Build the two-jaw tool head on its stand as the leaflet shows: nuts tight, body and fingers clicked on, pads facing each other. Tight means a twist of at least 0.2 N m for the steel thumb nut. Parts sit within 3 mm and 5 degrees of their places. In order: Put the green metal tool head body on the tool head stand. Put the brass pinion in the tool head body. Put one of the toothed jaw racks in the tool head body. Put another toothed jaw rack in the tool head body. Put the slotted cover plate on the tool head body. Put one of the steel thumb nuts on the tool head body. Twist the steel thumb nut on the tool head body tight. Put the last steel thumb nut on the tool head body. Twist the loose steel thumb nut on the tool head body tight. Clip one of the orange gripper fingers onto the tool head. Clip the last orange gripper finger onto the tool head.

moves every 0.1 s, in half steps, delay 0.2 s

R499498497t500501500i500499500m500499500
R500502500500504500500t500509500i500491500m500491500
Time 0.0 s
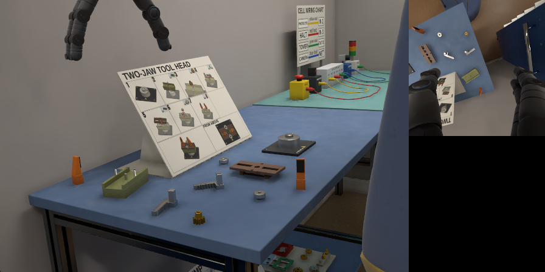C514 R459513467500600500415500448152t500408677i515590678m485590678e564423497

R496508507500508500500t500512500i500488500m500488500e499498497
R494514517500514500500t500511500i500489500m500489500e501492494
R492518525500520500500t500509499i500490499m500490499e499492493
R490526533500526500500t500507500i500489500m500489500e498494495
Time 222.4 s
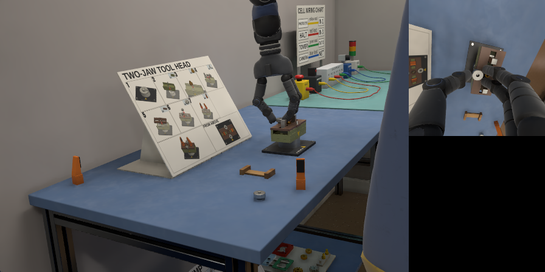C514 R549574569510599495591489459021t500477677i515521678m485521678e639454540

hold
hold
R499498497
R499500497
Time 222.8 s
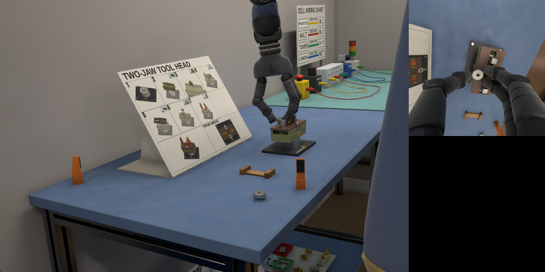C514 R548574569510599495591489459021t500477677i515521678m485521678e639454540

hold
R499500497
hold
R500500496
hold
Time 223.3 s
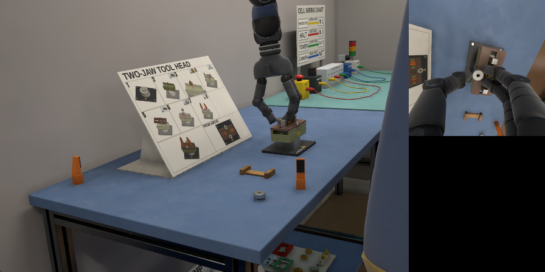C514 R548574569510599495591489459021t500477677i515521678m485521678e639455541

R499500497
R499498497
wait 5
Rt500506500i500496500m500495500
hold
Rt500502500i500496500m500495500
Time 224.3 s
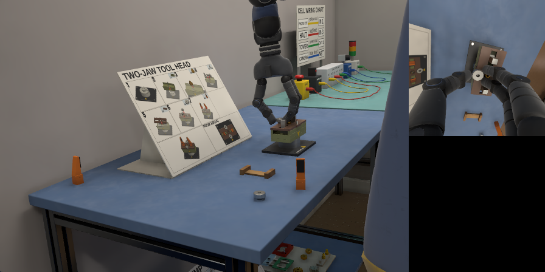C514 R548575569510599495591489459021t500477677i515521678m485520678e639455541

Rt500499499i500501500m500495500
Rt500505498i500498499m500497499
R499498497t500515495i500491497m500491497
Rt500524490i500484494m500485493
Rt500526488i500482493m500482492
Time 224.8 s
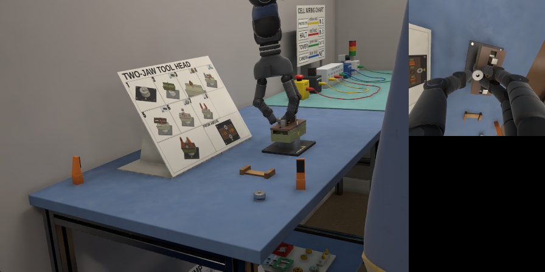C514 R548575569510599495591489459016t500479677i515519678m485516678e639455541

Ri500482493
Rt500524489
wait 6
R502496496500504500500e493500501
R501496498500508500500e490492497
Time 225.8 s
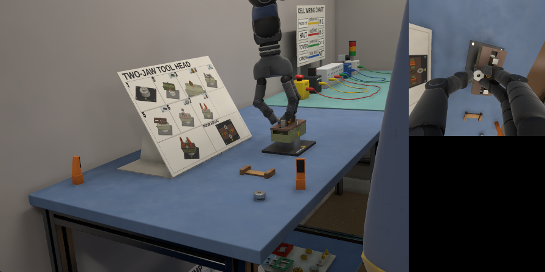C514 R548575569510599495591489459012t500482676i515518678m485515677e639455541

R501498498501510498500e491490495
R502498496501508498500e491490495
R502498496500508500500e494498499
R504498497500510500500
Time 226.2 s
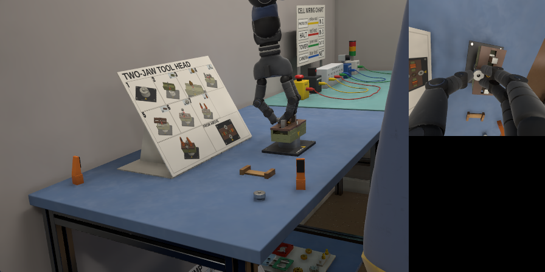C514 R548575569510599495588489454011t500482676i515517677m485515677e638453540

R504496497500510500500
R501496498500510500500
R501496498500508500500
hold
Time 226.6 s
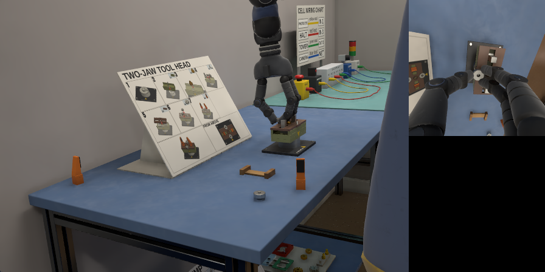C514 R548575569509599494586489449011t500482676i515518678m485515677e638452539

R502496496501504498500
R502496496501506498500
hold
R504496497500504500500
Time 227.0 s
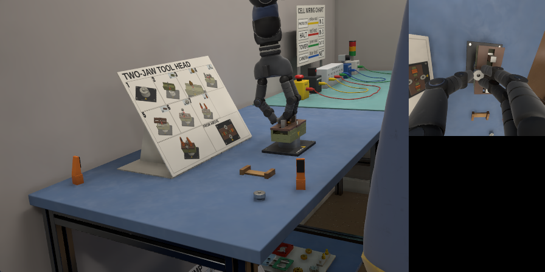C514 R548575569509599494584489447011t500482676i515518678m485514677e638452540

R504496497500506500500
R501496498500510500500
R501498498498510499500
R501498498498510499500
